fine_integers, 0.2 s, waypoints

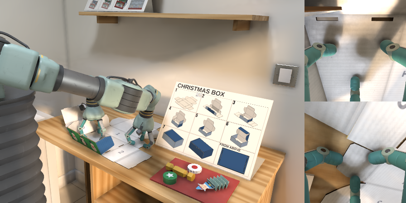R 613 -155 4, 0 21 -98, 1 98 21, 44, tips 0 -29 131, 26 15 133, -26 15 133. L 512 34 16, 1 0 -100, 87 49 0, 78, tips 0 53 146, 36 -21 145, -41 -24 145. Base. Camera -151 -862 540, 73 61 -31, 65 -76 3
61301,-15510,430,-157,-31214,-3242,4385,0,-2933,13138,2631,1522,13292,-2616,1479,13282,51221,3435,1606,15890,27006,-2,7824,0,5259,14627,3565,-2133,14464,-4070,-2397,14514,0,0,0

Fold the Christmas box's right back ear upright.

61379,-14917,-123,-142,-31167,-3345,4429,0,-3054,13343,2638,1528,13284,-2715,1523,13248,50884,3688,374,15914,27092,74,9238,0,5367,14704,4727,-2710,14670,-4635,-2635,14639,-4,5,2
